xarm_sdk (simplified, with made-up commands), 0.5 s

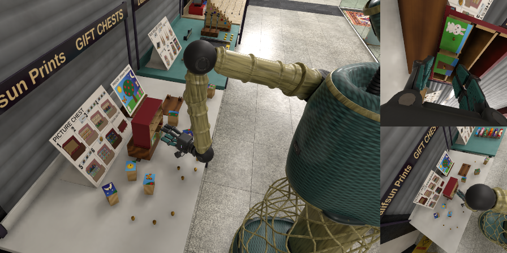R 701 -291 109, 82 -57 -1, 0 -1 100, 55. Base. Camera 621 647 987, -3 -75 -66, -100 0 5
arm.set_servo_cartesian([700.7, -290.5, 108.9, 90.5, -0.3, 55.4])
arm.set_gripper_position(416)
base.move(0.0, 0.0, 0.0)

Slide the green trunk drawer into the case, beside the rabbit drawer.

arm.set_servo_cartesian([697.0, -289.4, 108.6, 90.0, -0.3, 55.4])
arm.set_gripper_position(151)
